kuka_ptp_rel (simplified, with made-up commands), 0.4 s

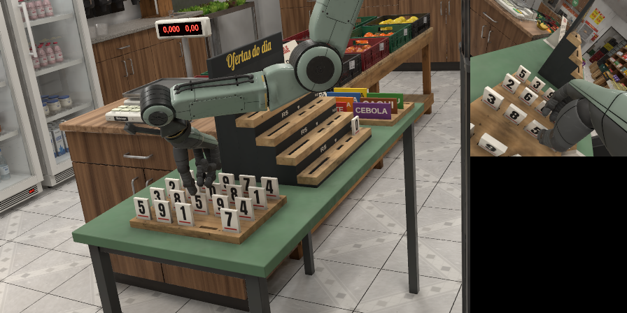R joints -21 18 72 -32 -111 119, 539 54 875, 0 0 -100, -25 -97 0, 28, tips 20 33 149, 31 80 150, 8 80 150, -13 48 80. Torso joints 800. Base. Camera 19 1319 1391, 30 -90 -32, -95 -27 -13

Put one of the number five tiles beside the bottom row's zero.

PTP_REL {A1 0.02, A2 0.44, A3 -1.56, A4 0.12, A5 0.76, A6 0.85}
GRIP(28.5)
